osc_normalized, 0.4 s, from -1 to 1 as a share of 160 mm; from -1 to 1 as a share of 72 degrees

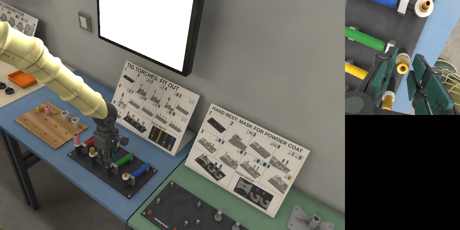R 564 -428 118, 1 0 -100, -100 -5 -1, 28. Base. Camera 21 -1010 1026, 66 39 -64, 57 -81 10

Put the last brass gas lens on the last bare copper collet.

[-0.001, 0.002, 0.003, 0.000, 0.000, 0.000, 0.60, 0.000, 0.000, 0.000]
